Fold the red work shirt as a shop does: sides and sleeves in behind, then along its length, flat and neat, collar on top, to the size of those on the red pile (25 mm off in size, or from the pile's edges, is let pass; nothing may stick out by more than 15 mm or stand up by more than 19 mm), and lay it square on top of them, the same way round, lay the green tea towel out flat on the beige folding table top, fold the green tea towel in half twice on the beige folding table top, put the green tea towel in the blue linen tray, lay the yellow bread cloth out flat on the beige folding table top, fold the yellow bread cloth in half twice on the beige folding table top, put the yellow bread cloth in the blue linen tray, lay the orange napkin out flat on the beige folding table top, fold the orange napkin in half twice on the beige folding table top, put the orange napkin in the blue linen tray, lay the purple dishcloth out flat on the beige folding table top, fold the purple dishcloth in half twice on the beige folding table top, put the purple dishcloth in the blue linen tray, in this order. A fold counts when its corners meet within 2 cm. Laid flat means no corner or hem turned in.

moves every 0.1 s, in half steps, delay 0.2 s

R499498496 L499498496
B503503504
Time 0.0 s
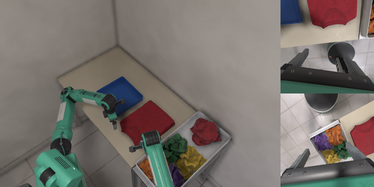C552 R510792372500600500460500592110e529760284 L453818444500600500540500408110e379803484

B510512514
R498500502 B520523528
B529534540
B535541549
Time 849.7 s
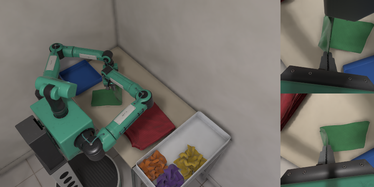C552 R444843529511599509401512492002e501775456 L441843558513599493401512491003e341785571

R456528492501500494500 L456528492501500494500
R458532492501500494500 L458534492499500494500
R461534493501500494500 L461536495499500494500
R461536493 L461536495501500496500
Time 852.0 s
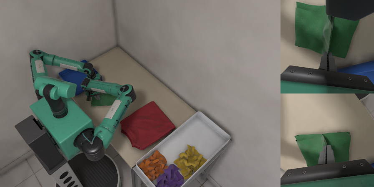C552 R415868525524596511404525492002e477785473 L412868555526596494404526491003e308792562

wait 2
R498500498 L497498496500500498500
R495502497500500498500 L495500497
R492506497 L492506497
R487510496501500496500 L487510496501500496500
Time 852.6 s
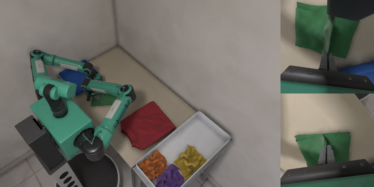C552 R415868526524596511404525492002e476785473 L412868555527596493404526491003e307792562

R483512496501500496500e479518509 L483514494
R479514495501500496500 L479514495501500494500
R479514495501500496500e481532507 L479514495
R479514495501500494500e477536507 L479514497501500494500
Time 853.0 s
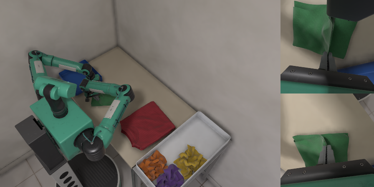C552 R412870525527596511404528492002e473787475 L409870554529596494404528491003e304793561

R479518495499500494500e480560503 L479516495
R479518497e484580498 L479516495499500496500
R481516495501498496500e487588492 L481514496499500496500
R485510496501500496500e486578490 L484512498501500496500
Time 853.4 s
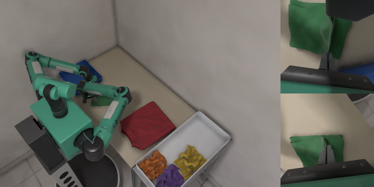C552 R408874525530595511405531492002e470795476 L405874554532595494405531492003e299793558

R491506495501500496500e487554492 L490506497501500496500
R495504497 L494504497
hold
hold
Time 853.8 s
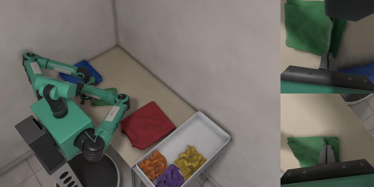C552 R405877525532594511406533492002e467811474 L402877554535594494406534492003e295792556

hold
R499500496 L499500496
R497502496500500502500 L499502496500500502500
R497506496501500506500 L498506498501500506500
R497508496499500508500 L496508501499500508500
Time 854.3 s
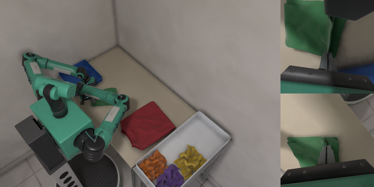C552 R405877525533594511406534492002e467811474 L401877554535594494406534492003e295793556

R497510496499500508500 L496510501499500508500
R495510497499500508515e505520493 L496510499499500508515
R493508495499500506508 L494506499501500506507
R494502497499500506500 L494502499501500506500
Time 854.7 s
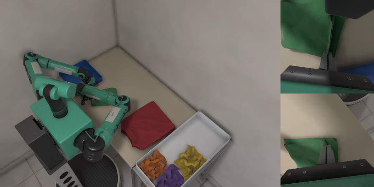C552 R404879525527596511404528492004e469814472 L401879554529595493405529491005e298794557

R494500497501500504505 L494500499501500504506
R495500495501500504500 L494500497501500504507
R491500493499500506500 L490500497499500506500
R487498494499500508500 L488498498499500508500
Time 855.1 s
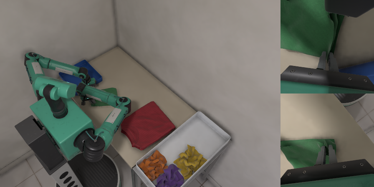C552 R403880524524597511403525492016e469815472 L399881554526596493404525491016e299794558

R485500492499500508500 L486498498499500508500
R483500490499500510500 L485498496499500510500
R483500490499500510504 L483498496499500510500
R483498492499500510500 L485498496499500510504
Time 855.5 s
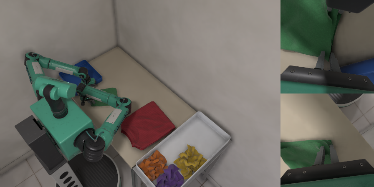C552 R400880523518598510402519491016e470817471 L397881554521598493402520491016e299794558

R483498492499500508497 L483498496499500510500
R483498492499500508500 L484498498499500510500
R483498490501500510500 L484496498499500508500
R485496490501500510505 L483494496501500508500
